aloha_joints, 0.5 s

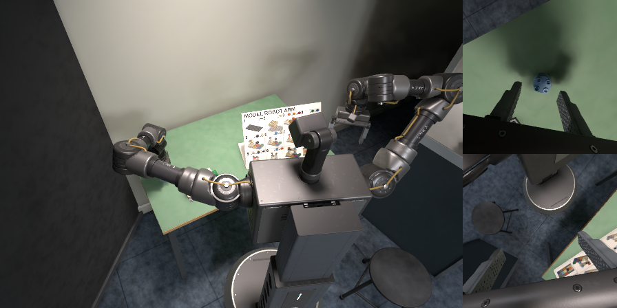R joints 144 42 -88 136 -72 66 -143, 266 -216 1169, -21 6 -98, 30 95 0, 110. L joints 102 67 -125 95 -66 3 13, 445 538 796, 0 0 -100, 97 -25 0, 54. Torso joints 671. Base. Camera -503 311 2022, 65 -8 -76, -10 -99 1
[1.784, 1.174, -2.182, 1.661, -1.156, 0.047, 0.220, 0.50, 2.510, 0.730, -1.535, 2.379, -1.259, 1.150, -2.504, 1.00, 0.671, 0.000, 0.000, 0.000]

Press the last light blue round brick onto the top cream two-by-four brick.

[1.731, 1.158, -2.183, 1.636, -1.106, 0.034, 0.217, 0.50, 2.511, 0.729, -1.535, 2.378, -1.259, 1.151, -2.504, 1.00, 0.672, 0.000, 0.000, 0.000]
